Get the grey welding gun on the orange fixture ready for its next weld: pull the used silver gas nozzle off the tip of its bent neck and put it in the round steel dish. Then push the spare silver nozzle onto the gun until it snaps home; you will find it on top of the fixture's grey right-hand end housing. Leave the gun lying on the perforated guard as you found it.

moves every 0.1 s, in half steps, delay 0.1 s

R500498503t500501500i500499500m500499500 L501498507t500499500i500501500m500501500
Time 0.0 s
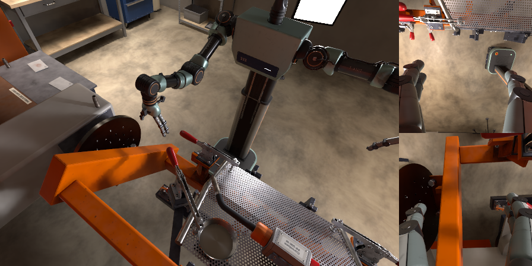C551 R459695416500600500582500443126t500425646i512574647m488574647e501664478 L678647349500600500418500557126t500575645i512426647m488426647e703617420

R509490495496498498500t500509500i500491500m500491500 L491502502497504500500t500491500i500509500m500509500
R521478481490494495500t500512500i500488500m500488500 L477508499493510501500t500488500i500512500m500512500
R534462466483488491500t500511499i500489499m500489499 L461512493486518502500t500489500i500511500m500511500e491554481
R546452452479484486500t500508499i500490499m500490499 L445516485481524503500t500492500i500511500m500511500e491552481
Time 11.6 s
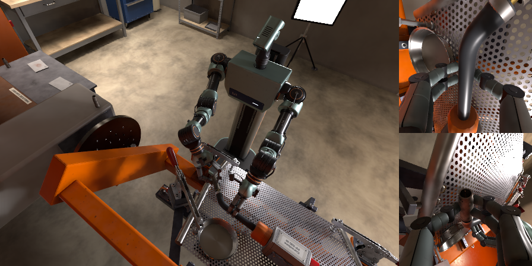C551 R530715358551568448586454524013t500485645i512517646m488515645e523703460 L548713323460575448544566562021t500521645i512483646m488483646e604720405

R492504532503498497500
R491504535503498497500 L499494499
R491502535502500496500 L499494501
R493502539500500494500
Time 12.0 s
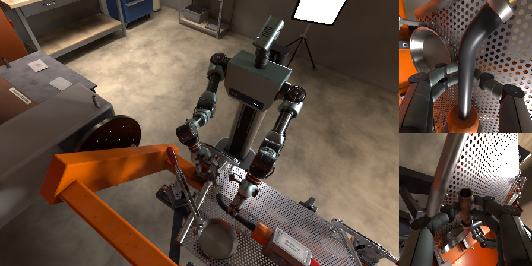C551 R529716363553568449585452524013t500485645i512517646m488515645e523707461 L547712323460575447543566561021t500520645i512482646m488482646e604720405

R492502545503498494500 L501498504500500500500
R491502549502498496500
R490500548500498497500
R493500539
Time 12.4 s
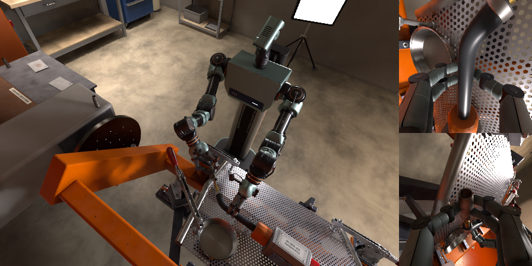C551 R527717372555567450583449524013t500485645i512517646m488515645e523716464 L548712323460575447543566561021t500520645i512482646m488482646e604719405

R496498528501500499500i500478490m500485494
L500498503
hold
R500498503
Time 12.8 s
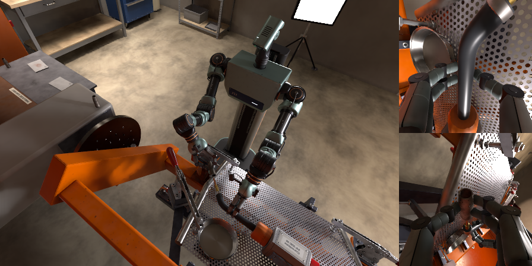C551 R526717376556566450582448523013t500485645i512517646m488515646e523720466 L548712323460575447543566561021t500520645i512482646m488482646e604720405

hold
R500496503 Lt500480492i500514495m500514495
R500488503 Lt500493498i500505499m500505499
R500480503 Lt500501500i500499500m500499500
R501476504 Lt500502500i500498500m500498500
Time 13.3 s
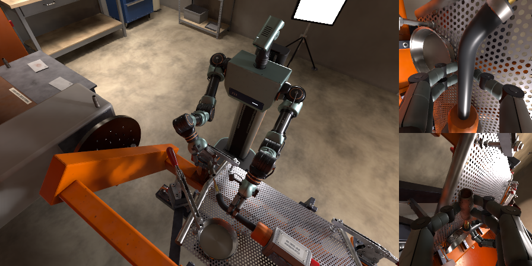C551 R526716376556566450582449524013t500485645i512517646m488515646e523720466 L548712323460575447543566561022t500520645i512481647m488481647e604719405

R503472503500498500500 L503496506t500503500i500497500m500497500
R504466499501498501500 L507484513t500504500i500497500m500497500
R506462495503498503500 L516470523t500512500i500487500m500487500
R510462493503496503500i500477489 L523450536501506501500
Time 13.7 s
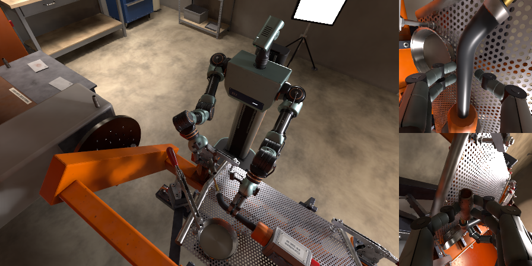C551 R527711375556567451583449524013t500485645i512517646m488515646e522716465 L548711324460575447543566561031t500525645i512477647m488477647e604720405

R513462491504496504500 L526442549503512503500t500508500
R516466488505494506500 L518450549504522507500
R515470486505494506500 L505468544505532509500
R513476485505494506500 L498478537505538512500
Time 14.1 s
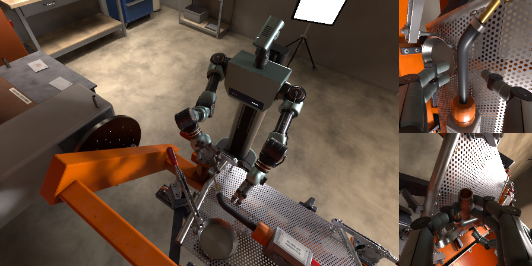C551 R529704373555571456583451525013t500485645i512517646m488515646e522707462 L552701333452574453548567557051t500534645i512466647m488466647e607719403

R513480485505496506500 L493482534505538512500
R515482486504496504500 L493486534508536512500
R515482489504496504500 L491484535508538512500
R512484492504496504500 L494484535507538513500
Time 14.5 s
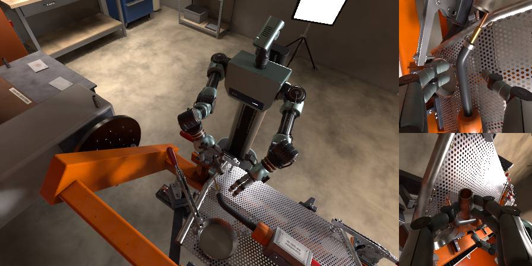C551 R532700369554574461584453526013t500485645i512517646m488515646e522696459 L551698340437572471556568547052t500535645i512466647m488466647e613718400

R509486492504496504500 L493482534505538512500
R507488493504496504500 L493484534505536512500
R507490496 L493484531505536512500
R506490497500498503500 L493486531507534510500
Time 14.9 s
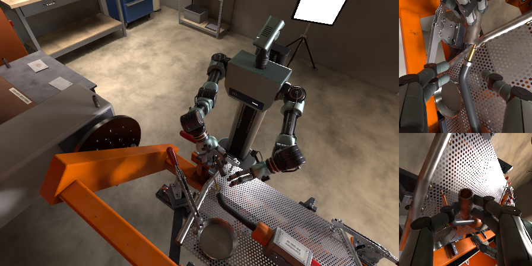C551 R534698367553577465585454527013t500485645i512517646m488515646e522685458 L549695347426567492561572534052t500535645i512466647m488466647e618716397

R506492497500498503500 L493486531507532510500
L495488527505528509500
L495488524504524507500
R501498507500500500500 L494490520503520506500
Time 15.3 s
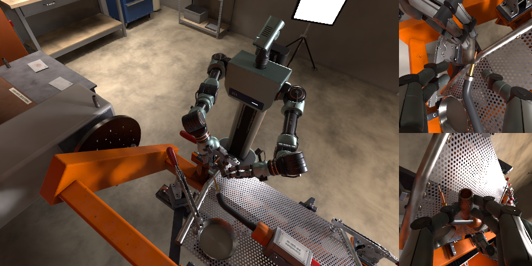C551 R535697365552578466585455528013t500485645i512517646m488515646e523678459 L548693353422562512562574524052t500535645i512466647m488466647e619713396

L495492518503516506500
L497494514501514504500
L500494511501510504500
hold
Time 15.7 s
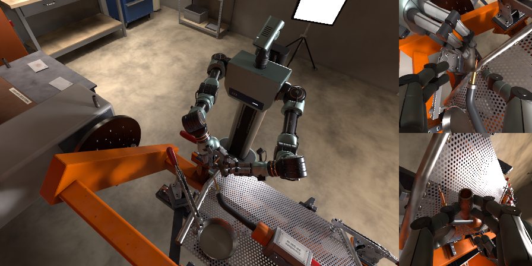C551 R535697365552578466585455528013t500485645i512517646m488515646e523678459 L547691355422559522562576518052t500535645i512466647m488466647e618711396

Rt500523489i500476488 L500498506500502500500
L498498504
hold
hold
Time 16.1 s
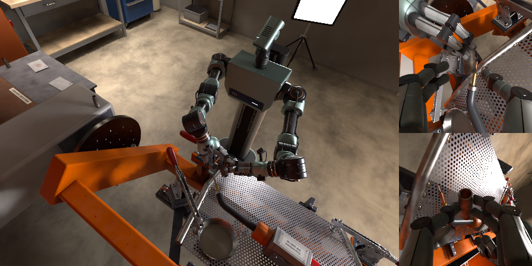C551 R535697365552578466585455528013t500485645i512516646m488515646e523678459 L547691356422558523562577517052t500535645i512466647m488466647e618711395

hold
L490510507504496502500t500495500i500505500m500505500
L481522509506492503500
L477530510507490505500i500505500m500505500
R498498507 L477526510507490505500t500495500i500505500m500505500
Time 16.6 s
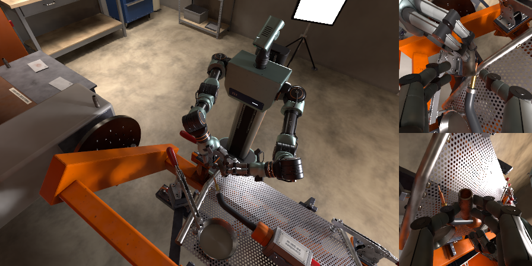C551 R535697365552578466585455528013t500485645i512516646m488515646e523678459 L545694356420557522560577521044t500531645i512469647m488470647e618713396

L480522510507492505500i500505500m500505500
L486514508t500495500i500505500m500505500
L491508505501498501500t500496500i500505500m500505500
Lt500496500i500505500m500505500
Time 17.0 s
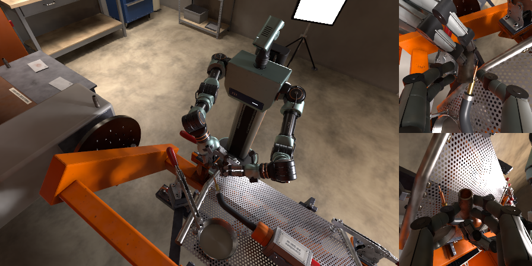C551 R535697365552578466585455528013t500485645i512516646m488515646e523678459 L541699358418554520557577527033t500526645i512475647m488475647e618719399

Lt500496500i500505500m500505500
Rm500486495 Lt500496500i500505500m500505500
Lt500496500i500505500m500505500
Lt500496500i500505500m500505500
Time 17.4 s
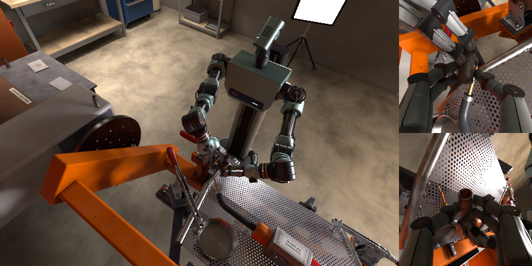C551 R535697365552578466585455528013t500485645i512516646m488515646e523678459 L541699358418554520557577527023t500521645i512481647m488481647e617719399

Lt500499500i500501500m500501500
Lt500490496i500507497m500508497
Lt500480492i500515494m500515494
Lt500474487i500520491m500521491
Rt500517492i500481491m500489496 Li500519492
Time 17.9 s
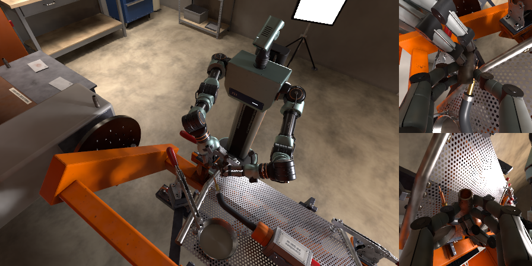C551 R535697365552578466585455528013t500485645i512516646m488515646e523678459 L541699358418554520557577527019t500519645i512483646m488483647e617719399

R501498510t500506498i500493498m500496499 Lt500475488i500520492m500521491
R498498515t500499500i500501500m500501500
R495494529t500498500i500502500m500502500
R488488543t500498500i500503500m500504500
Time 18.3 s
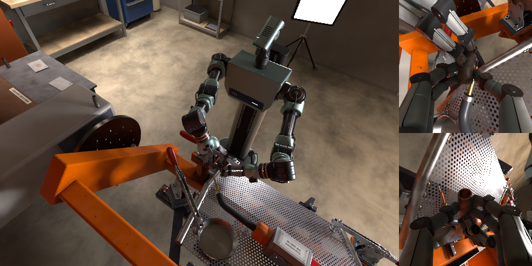C551 R535697366552578466585456528016t500483645i512517647m488515646e523680458 L541699358418554520557577527018t500518645i512484646m488483647e617719399

R478482559500502500500t500497500i500504500m500505500
R463476566499506501500t500487499i500512500m500513500 L500496503500498500500
R438474554496518504500t500478499i500519500m500520500 L500496500503492500500
R414472533491530508500t500479500i500520500m500521501 L499496493507486502500
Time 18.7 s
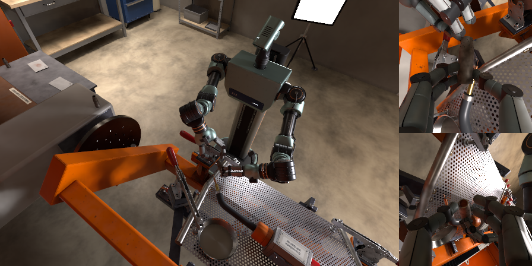C551 R530694376551578464586456526027t500477645i512522647m488521646e521694459 L541699357418554520557577527018t500518645i512484646m488483647e617719399

R397474524490536509500 L499498484511480503500
R393476525491536511500 L498498477515474502500
R394478530491536511500 L498498474515470502500
R397480535492536512500 L498496474517468504500
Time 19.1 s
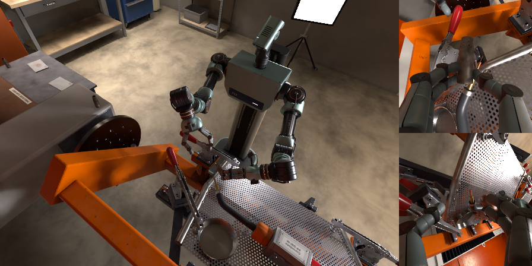C551 R511689381536578449593463508067t500457645i512541647m488541647e514699462 L540699354415551513552575540018t500518645i512484646m488483647e619721399

R396482541492536512500 L500496473517466504500
R399484544492536512500 L498496472518466502500
R402488547492536512500 L497496473518466502500
R403490551494538514500 L497496473517466504500
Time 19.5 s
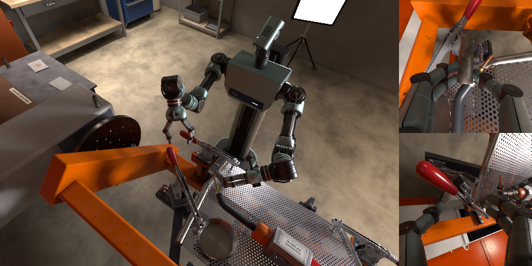C551 R489685389514577438595471485068t500457645i512542646m488542647e505703467 L540699347413549498538570560018t500518645i512484646m488483647e620722400

R404490555494538514500 L497496473517466504500
R405492560497538514500 L498496472517466504500
R410494561497536514500 L497494473515468502500
R411498563497538514500 L497494473515466502500
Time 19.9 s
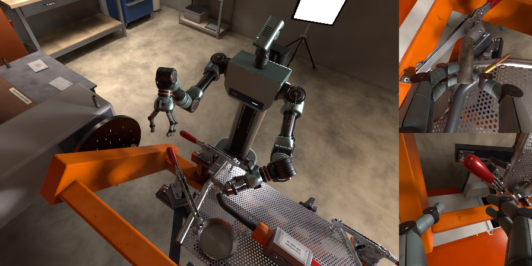C551 R468684400490575434590479462068t500457645i512542646m488542647e498707473 L539698340414549484521562576018t500518645i512484646m488483647e619723401

R414500566498538513500 L498496472518466502500
R414498569498538513500 L498496472518466502500
R419500569498538513500 L498494472517466504500
R421502570498540513500 L498496472517466504500
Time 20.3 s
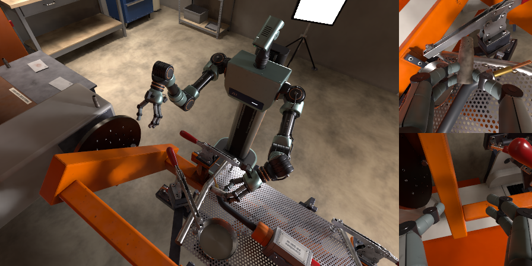C551 R449684413466571439578485440068t500457645i512542646m488542647e491711480 L539698334419551470501551586018t500518645i512484646m488483647e616722401

R423506573500538511500 L497496473518466502500
R423506573500538511500 L497494470518466502500
R428508572501538513500 L497494473517466504500
R428510572501540513500 L498496472517466504500
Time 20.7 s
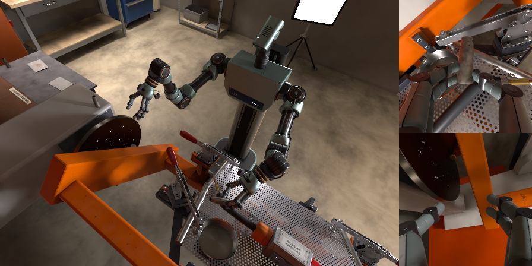C551 R433685428445567450560490421068t500457645i512542646m488542647e486715488 L538698327427554458478540589018t500518645i512484646m488483647e611720402

R432512571501538510500 L498496472515466502500
R432514574501538510500 L497494470518466502500
R433516572501538513500 L497494470518466502500
R432518571501538513500 L498494472517466504500
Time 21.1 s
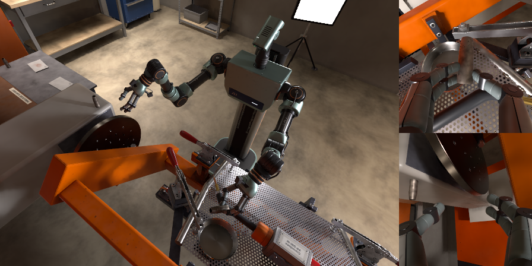C551 R418688443429563468537495407068t500457645i512542646m488542647e481719495 L537697320437558449457528586017t500518645i512484646m488483647e605715402

R438522565502536511500 L498496472515468502500
R444524560502534511500 L498498472513472502500
R450524555502530511500 L497508464513476502500
R454522548501526510500 L496518457510480502500
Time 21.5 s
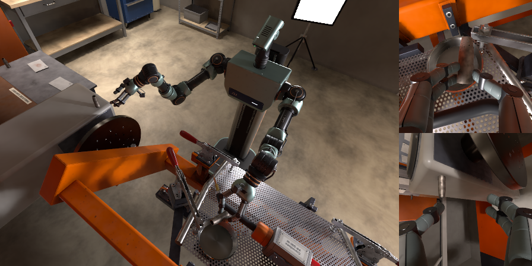C551 R404692457419557488513498401068t500457645i512542646m488542647e479722503 L536697314448564443438518577017t500518645i512484646m488483647e601707402

R463520539502522509500 L496524460506488500500
R469520534504518507500 L496526466501494501500
R476514527503514506500 L498522472
R482510522500510506500 L499516479t500476489i500519492m500522490
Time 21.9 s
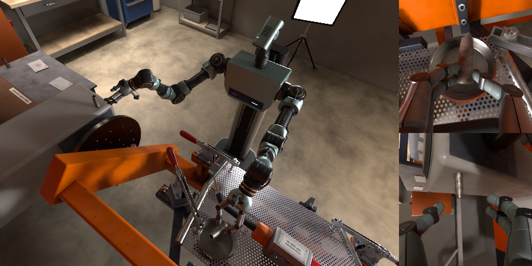C551 R395697466415552503497500400068t500457645i512542646m488542647e478725507 L535702305453567442431513571017t500518645i512484646m488483647e599699400

R492506512 L502506490500500500500
hold
R501496501500500500500
hold
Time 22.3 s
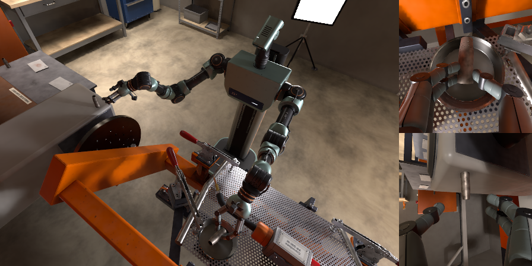C551 R392699468414550507492500400068t500457645i512542646m488542647e478726509 L534705302454567442431513571017t500518645i512484646m488483646e600695400

hold
hold
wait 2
R504496499 L504496504
hold
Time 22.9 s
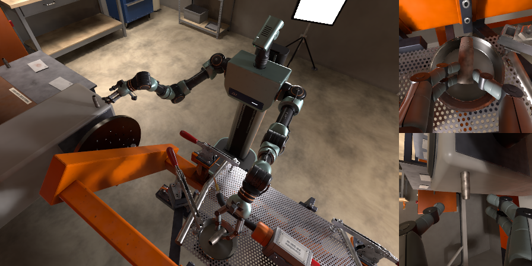C551 R392699468414550507492500400068t500457645i512542646m488542647e478725509 L534705302454567442431513571017t500518645i512484646m488483646e600696400

hold
R503498500
hold
Rt500502500i500498500m500498500
R491506502t500505500i500495500m500495500 L504500502
R476518503t500505500 L504506502
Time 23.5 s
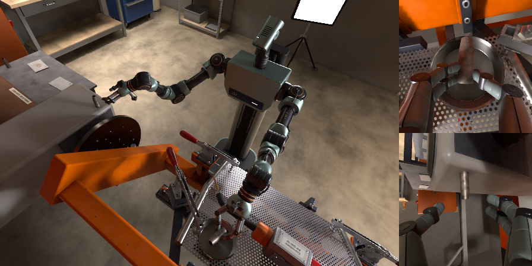C551 R393699468414550507492500400068t500457645i512542646m488542647e478725508 L535705302454567442431513571017t500518645i512484646m488483646e600696400

R459532505500502500500t500505500i500495500m500495500 L503512500
R449540506t500505500i500495500m500495500 L501516501
R447538508t500505500i500495500m500495499 L501518501
R452534506t500505500i500495500m500495499 L501520501
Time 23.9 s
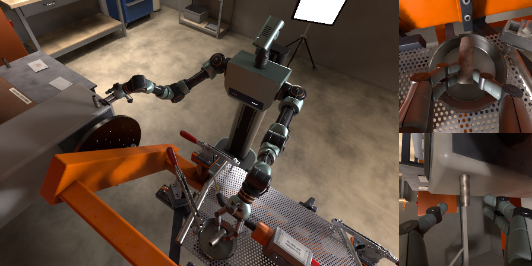C551 R385705468414550508491500400056t500463645i512536647m488536647e477725510 L535707302453567442431513571017t500518645i512484646m488483646e600697400

R459526505t500505500i500495500m500495500 L501516499
R466520504t500505500i500495500m500495500 L501516499
R474514505t500505500i500495500m500496500 L503512500
R483510505t500505500i500495500m500495500 L504510502
